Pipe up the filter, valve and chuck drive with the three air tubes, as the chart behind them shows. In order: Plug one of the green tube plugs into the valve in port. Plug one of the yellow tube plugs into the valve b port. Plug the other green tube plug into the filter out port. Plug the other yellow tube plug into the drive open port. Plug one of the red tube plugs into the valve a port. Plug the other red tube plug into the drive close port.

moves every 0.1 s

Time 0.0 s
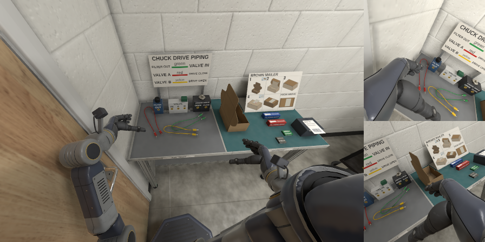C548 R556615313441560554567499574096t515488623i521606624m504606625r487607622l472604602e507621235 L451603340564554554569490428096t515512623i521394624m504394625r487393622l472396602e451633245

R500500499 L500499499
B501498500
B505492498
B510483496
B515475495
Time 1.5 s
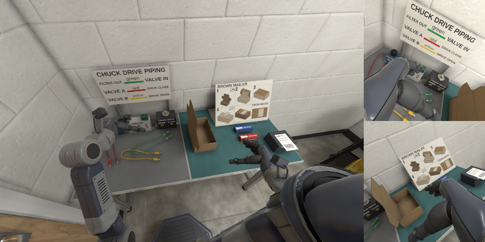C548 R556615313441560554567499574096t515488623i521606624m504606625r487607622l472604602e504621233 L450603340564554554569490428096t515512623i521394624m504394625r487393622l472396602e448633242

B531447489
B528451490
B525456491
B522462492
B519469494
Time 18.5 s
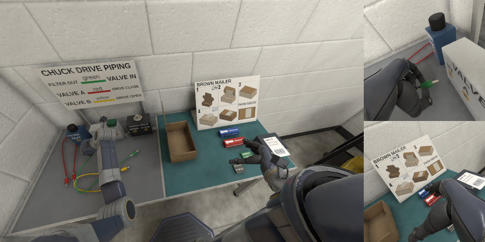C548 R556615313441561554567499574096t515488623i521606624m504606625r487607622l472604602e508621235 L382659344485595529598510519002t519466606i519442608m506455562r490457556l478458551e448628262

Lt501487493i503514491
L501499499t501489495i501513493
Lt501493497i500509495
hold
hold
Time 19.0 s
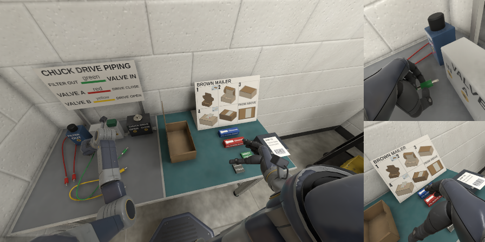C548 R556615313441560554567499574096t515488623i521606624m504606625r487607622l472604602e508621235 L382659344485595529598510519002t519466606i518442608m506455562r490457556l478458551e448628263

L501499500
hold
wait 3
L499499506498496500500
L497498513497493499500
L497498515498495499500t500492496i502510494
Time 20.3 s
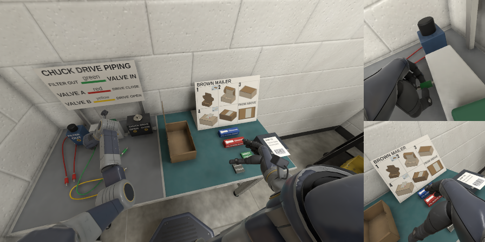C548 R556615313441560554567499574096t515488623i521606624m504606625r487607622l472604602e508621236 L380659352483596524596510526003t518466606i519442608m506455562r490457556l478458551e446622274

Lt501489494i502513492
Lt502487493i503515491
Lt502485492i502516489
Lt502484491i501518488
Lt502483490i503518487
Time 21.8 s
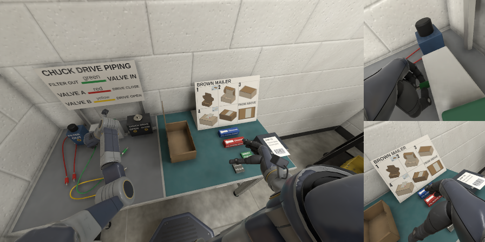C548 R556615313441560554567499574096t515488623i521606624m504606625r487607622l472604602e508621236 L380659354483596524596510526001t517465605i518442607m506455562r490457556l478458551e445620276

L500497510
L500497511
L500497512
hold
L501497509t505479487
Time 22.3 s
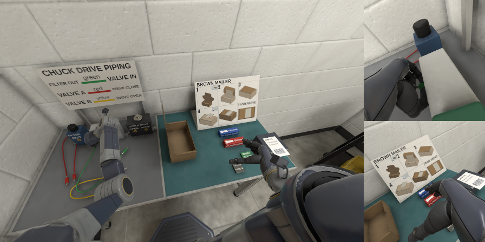C548 R556615313441560554567499574096t515488623i521606624m504606625r487607622l472604602e507621236 L379659356483596524596510527001t515465605i518442607m506455562r490457556l478458551e445619279

L501496509
hold
L501498509
L501499508
L501498504
L502498500
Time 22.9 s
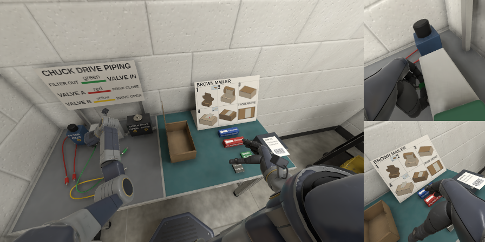C548 R556615313441560554567499574096t515488623i521606624m504606625r487607622l472604602e508621236 L379659355483595525596510526001t516465605i518442607m506455562r490457556l478458551e445619278

L502499498
L502499497
L502499497
hold
L502499498
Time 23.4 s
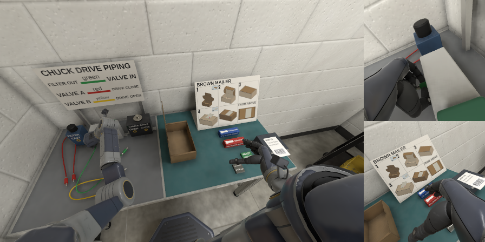C548 R556615313441561554567499574096t515488623i521606624m504606625r487607622l472604602e508621235 L380659354483595525596510526001t518465605i518442607m506455562r490457556l478458551e446620275

hold
Lt501488494i503513493
Lt500499500i500502500
L501499499t500501500i500499500
Lt500503499i500498499
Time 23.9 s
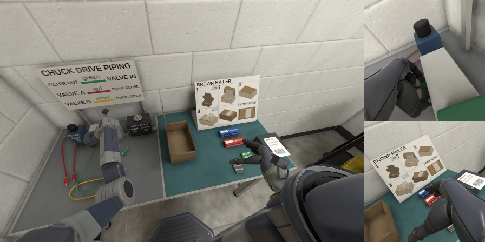C548 R556615313441560554567499574096t515488623i521606624m504606625r487607622l472604602e507621235 L380659354483596525596510525004t518466606i518440609m506455562r490457556l478458551e445620276

L500500500t500504499i500498499
L500499500t499507500i499493499m500501502r500501502l500501501
L502492498t499507501i499491499m500502507r500502504l500502504
L506479493t500504501i499494500m500501508r500504505l501503504
L513474489500503500500m500501507r500502506l501501505
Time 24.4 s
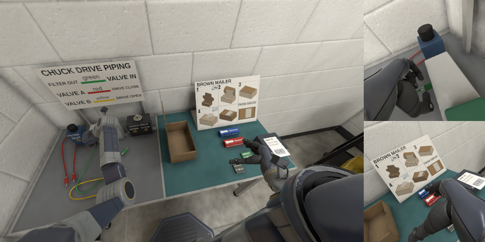C548 R556615313441560554567499574096t515488623i521606624m504606625r487607622l472604602e508621235 L382653353484595525596510525015t517474606i517432607m506456569r490460560l478461554e446621275

L521478487502510499500m500500505r500500504
L525485487503516498500m500500504r500499503l500500503
L527492487503518498500r500500502
L529498487503519498500r500500502l500500502
L529501487503519498500r500500502
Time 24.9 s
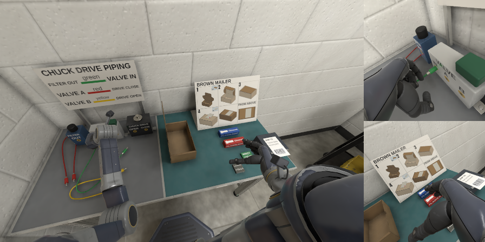C548 R556615313441560554567499574096t515488623i521606624m504606625r487607622l472604602e508621235 L396648346496594533600507495015t517474606i517432608m506457574r490460565l478461558e450629260

L528504487503518497500
L528507488503518497500l501500501
L527510488503519497500
L525514489502519496500
L521518491502518496500
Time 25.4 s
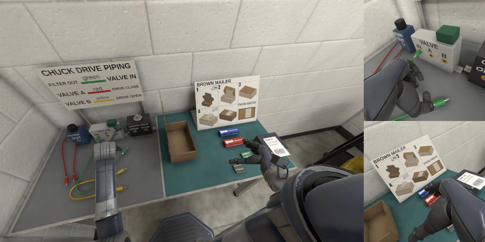C548 R556615313441560554567499574096t515488623i521606624m504606625r487607622l472604602e508621236 L412654340514592536592502460015t517474606i517432608m506457574r490459566l479461560e448634241

L516521493502516497500
L511517495501512498500
L505508497500506499500
hold
L500500499
hold
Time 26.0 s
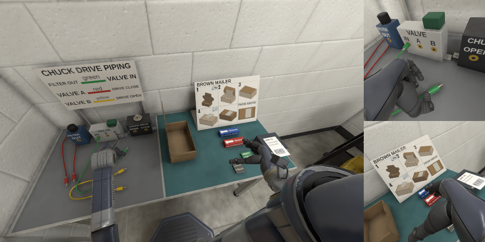C548 R556615313441560554567499574096t515488623i521606624m504606625r487607622l472604602e508621235 L416660339521592534585500448015t517474606i517432608m506457574r490459566l479461560e447635233

L503503500500501500500
L509509504500503500500
L512515506499504500500
L509516504499503500500
L507514500
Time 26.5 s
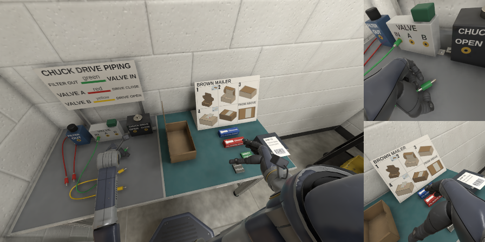C548 R556615313441560554567499574096t515488623i521606624m504606625r487607622l472604602e508621235 L419665341522592532583500444015t517474606i517432608m506457574r490459566l479461560e447635233

L508509497
L511504494
L514501492
L516501491
L516500491
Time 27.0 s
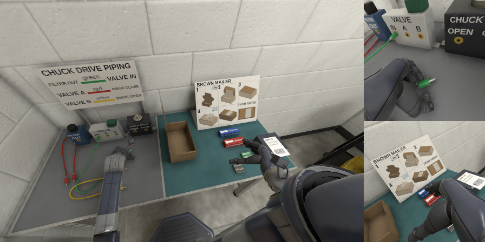C548 R556615313441560554567499574096t515488623i521606624m504606625r487607622l472604602e508621235 L426668338522592532583500444015t517474606i517432608m506457574r490459566l479461560e446635229

L513498492
L505494496
L500488499500502500500
L499481499500503500500
L497479493500506500500
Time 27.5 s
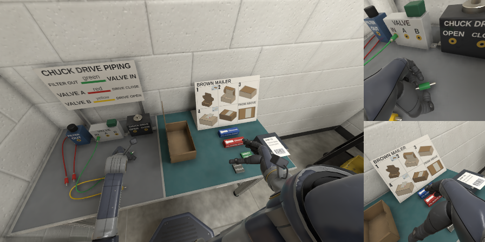C548 R556615313441560554567499574096t515488623i521606624m504606625r487607622l472604602e508621235 L429664336523592532581500442015t517474606i517432608m506457574r490459566l479461560e446635227

L492484482500511500500
L487492473500515500500
L486497470500516500500
L487499469500516500500
L487500470500516500500
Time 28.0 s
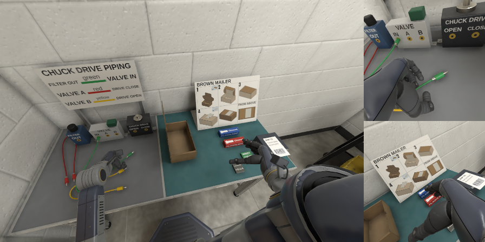C548 R556615313441560554567499574096t515488623i521606624m504606625r487607622l472604602e508621236 L423659322530592525564500423015t517474606i517432608m506457574r490459566l479461560e446633217

L488500473501514500500e499496484
L490501477501512500500
L494500484500509500500
L497500492
hold
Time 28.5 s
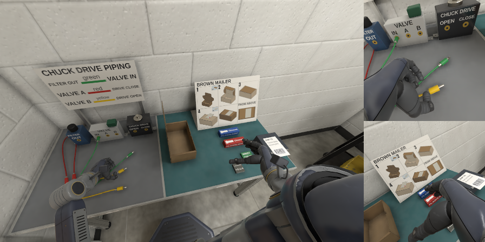C548 R556615313441560554567499574096t515488623i521606624m504606625r487607622l472604602e508621236 L418660312534592519548500412015t517474606i517432608m506457574r490459566l479461560e446632212

hold
hold
L505508501500499500500
L509516503500498500500
L508519503500498500500
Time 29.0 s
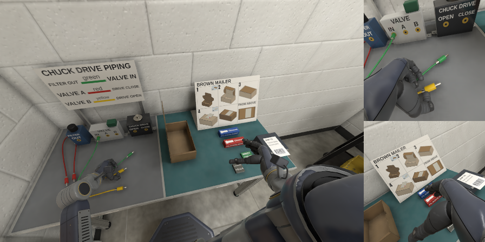C548 R556615313441560554567499574096t515488623i521606624m504606625r487607622l472604602e508621236 L420664313534592519550500413015t517474606i517432608m506457574r490459566l479461560e445632210

L506518503
L504515501500499500500
L502510500
L502505500
hold
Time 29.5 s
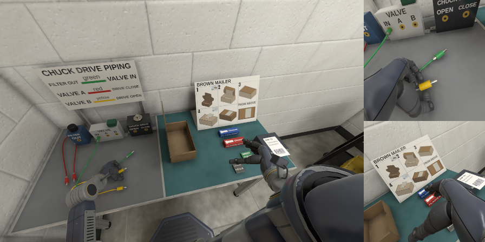C548 R556615313441560554567499574096t515488623i521606624m504606625r487607622l472604602e507621236 L421670314534592520551500414014t518474606i517432607m506457574r490459566l479461560e445631209

hold
Lt499501501
Lt500497501i501504501
L501503499t500496501
Li500504501
Li500505500
Lt499498500i500505500
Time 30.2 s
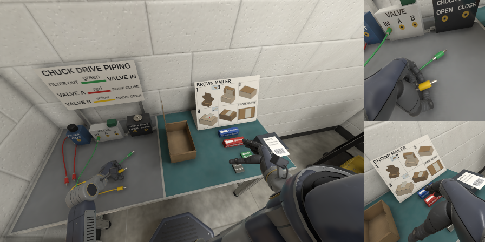C548 R556615313441560554567499574096t515488623i521606624m504606625r487607622l472604602e507621236 L422669314534592520551500414009t518470606i518436608m506457574r490459566l479461560e444631209

Lt499498500i500505500
Lt499497500i500505500
Lt500497501i501504501
Lt500500501i500500501
Lt500493497i501507496m500500499r500500499l500500499
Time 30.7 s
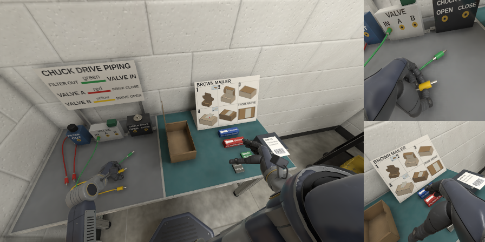C548 R556615313441560554567499574096t515488623i521606624m504606625r487607622l472604602e507621236 L422669314534592520551500414004t518468606i519442608m506457574r490459566l479461560e445631209

Lt501485493i503514492m500500497r500500497l500500497
Lt502480489i504518488
L500501499i504517489m500500497r500500497
L499493501i504517490m500500497r500500497l501499498
L498484503500499500500m500500497l501499498
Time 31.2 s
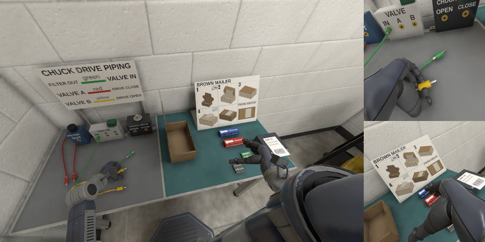C548 R556615313441560554567499574096t515488623i521606624m504606625r487607622l472604602e508621236 L422669314534592520551500414001t518466605i519443607m506456570r490460562l479460556e445631209

L499479504500493501500t501486493i503514492m500500497r500500497l501499498
L499479504500487501500t500490496i502511495m500500497r500500497l500500498
L499480504500483501500t500493497i501509496m500500497l500500498
L499481505499482501500t501490495i502511494m500500497r500499497l500500498
L498482507499482501500t501491495i502510494m500500497l500500498
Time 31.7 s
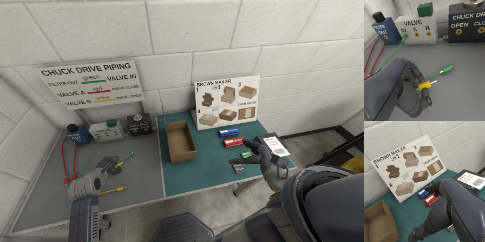C548 R556615313441560554567499574096t515488623i521606624m504606625r487607622l472604602e508621236 L420658317527593527570500428002t518466606i518442608m507456565r490459558l479459553e445632211

L497483508499482502500t502489494i503512493m500499498l500499498
L496485509499482502500t502487493i503514491r499499499
L495486511500482501500t502485492i502516490m500499499l500499499
L495489513499482501500t502490495i498511493m500499499r500499499
L494492514499482501500t502492497i500509495r500499499
